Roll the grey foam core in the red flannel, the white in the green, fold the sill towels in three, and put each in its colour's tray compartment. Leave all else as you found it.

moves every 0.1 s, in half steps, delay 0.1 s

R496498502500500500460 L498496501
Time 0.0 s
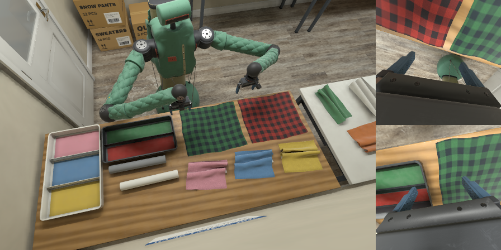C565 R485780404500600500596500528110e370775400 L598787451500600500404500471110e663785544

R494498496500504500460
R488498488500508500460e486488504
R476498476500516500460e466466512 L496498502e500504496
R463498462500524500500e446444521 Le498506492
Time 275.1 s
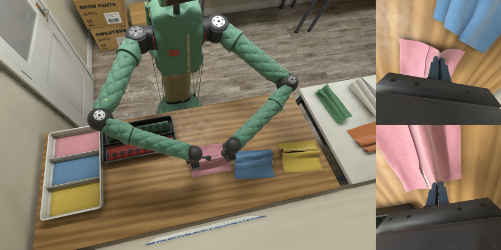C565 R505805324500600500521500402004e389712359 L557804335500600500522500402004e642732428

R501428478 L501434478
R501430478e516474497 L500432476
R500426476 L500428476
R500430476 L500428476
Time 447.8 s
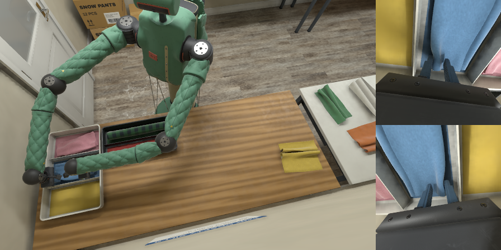C565 R295814305498599514522514403030e313721419 L345813316497599513478487597030e469749343

hold
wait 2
R504486503498500501500 L503488501e479494507
R501474502 L503474501
R501456502497500499500 L503456501497500499500
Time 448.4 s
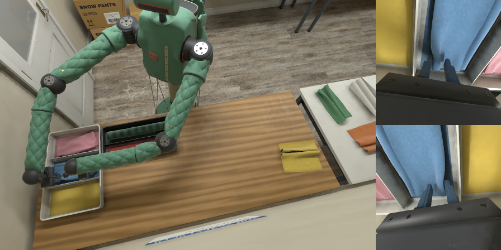C565 R296813305497599513522514403030e313720419 L345812316497599513478487597030e469748343

R504442503496500500500 L504444503496500500500
R502430508493500499500 L503432507494500501500
R500424515493500499500 L502426514493500499500
R501426526495500498500 L501430526492500497500e482466500
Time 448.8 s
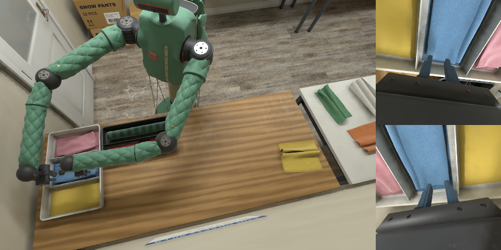C565 R295800306498600509522509403030e307712425 L345799317498600509478491597030e470742340

R503430534493500499500 L497430532493500499500e479466499
R501432539492500497500 L499430536493500499500
R499434540492500497500 L501436539495500498500
R502438537495500498500e482480528 L502438537495500498500
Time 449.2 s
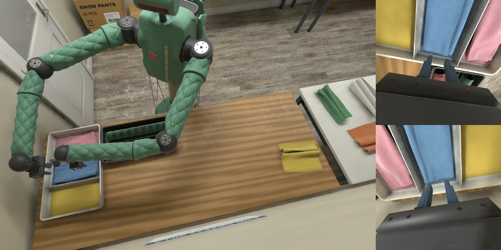C565 R295786313499600504522504403030e298704436 L344786324499600503477497597030e471734339

R503444534495500498500e486480522 L502444532495500498500
R505458524495500498500 L503456525495500498500
R501470517 L504470518
R502482508 L502484510
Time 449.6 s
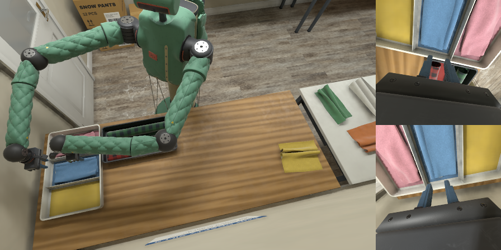C565 R295778318500600500522500403030e294699444 L344777329500600500477500597030e471730338

R502492504 L502492504500500500500
hold
hold
hold
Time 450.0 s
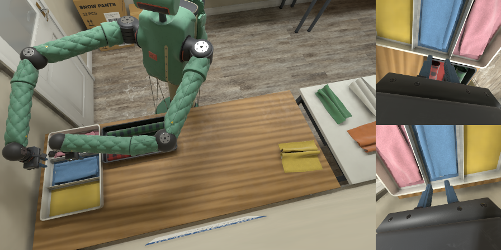C565 R295777319501600500522500403030e293699444 L344776329500600500477500597030e470729338

hold
R504494503
L504496503
hold
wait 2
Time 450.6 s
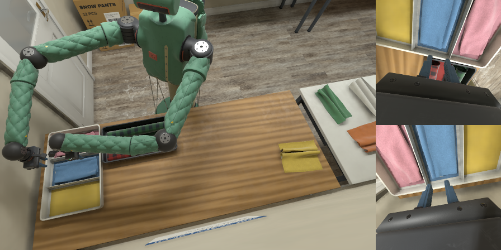C565 R295777319501600500522500403030e293698445 L344776330500600500477500597030e470729338

R502498510500500500496 L499500512500500500470
R500500520 L496502524
R495506536 L490506544
R491508546 L484510560
R489512556 L479516574e466518518
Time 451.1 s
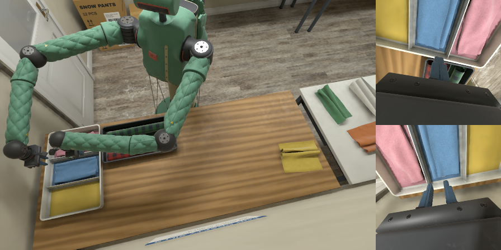C565 R294778324501600500522500403026e290699451 L342778336500600500478500597000e468731339

R489514558 L481516577e465516519
R488516563 L480516580
R488514563 L480516580
R487516568 L482520579
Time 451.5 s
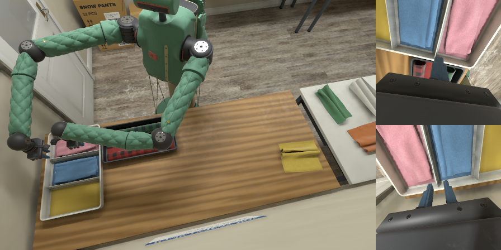C565 R291782334501600500522500403026e286699459 L338781349500600499477501597000e464733341

R487518572 L482522579
R485524577 L482526579
R486530575 L481532573
R486542570 L483544563e465530525
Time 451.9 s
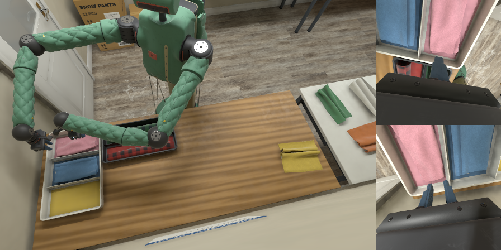C565 R288786348500600500522500403026e280701472 L334786365500600499477501597000e458738345

R488550559e491524528 L488554550e471532522
R490554549e495522518 L494558538e477536522
R495550536 L499556531e483538521
R499540527 L501542522e486530518
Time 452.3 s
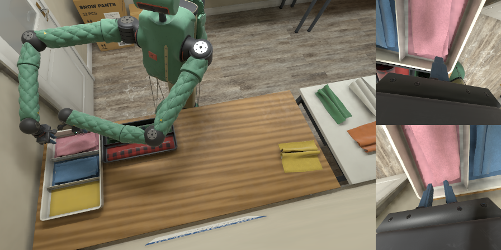C565 R285798361501600500522500403026e277705483 L330799377500600500477501597000e454745349

R501528522 L501532517
R501510513 L500514509
L502502504
hold
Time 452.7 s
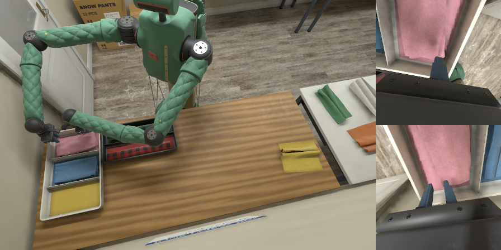C565 R284803365501600500522500403026e276707485 L330805380500600500477500597000e453748350

hold
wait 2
R502498499 L502498499
hold
hold
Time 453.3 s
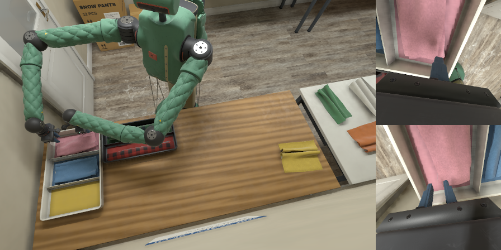C565 R284803365501600500522500403026e276707485 L330805379500600500477500597000e453748350

hold
R501500502496500500500 L504500503
R500506504491500500500 L502504504
R496514506486500498500 L502512504
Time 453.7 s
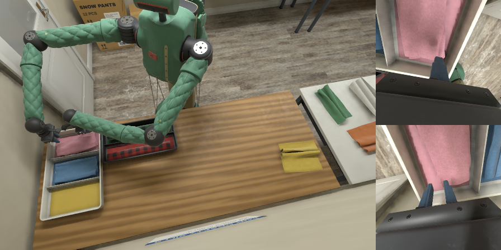C565 R284804365501600499522498403026e276707485 L330805379500600500477500597000e453748350

R494520507482500495500 L500516504
R494528505478500495500 L502522504
R495532504476500496500 L501524506
R499532503479500497500 L502524504
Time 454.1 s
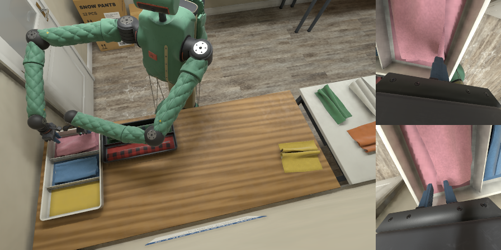C565 R282810366504599485522485404026e275711492 L330810380500600500477500597000e453750351

R501526502482500495500 L502520504
R504520503488500497500 L504516503
R505510502490500498500 L502510504
R505504502
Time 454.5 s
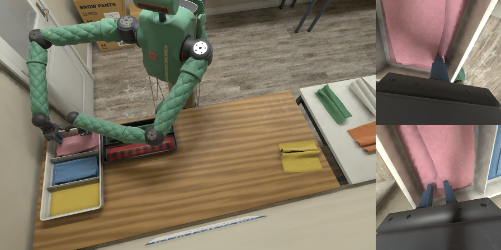C565 R282815366506597475522474406026e274715498 L330814380500600500477500597000e453753352

hold
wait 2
L503498501
R503498501
L504500503
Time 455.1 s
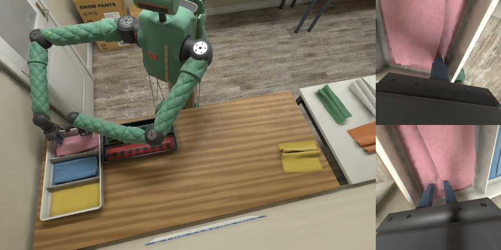C565 R282816366507596473521472406026e274716499 L329815381500600500477500597000e453753352

R503500501 L503500501
L503500501
R502500499 L503500501
hold
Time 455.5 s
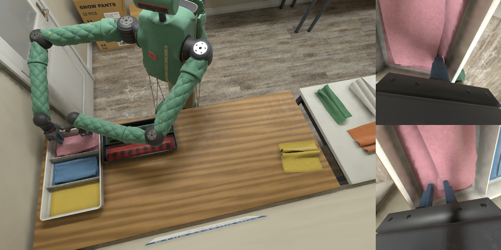C565 R282817366507596473521472406026e274716499 L329815381500600500477500597000e453753353

L503498501
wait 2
L503498501
R503498501 L503500501
R503500501
R504500500 L503500501
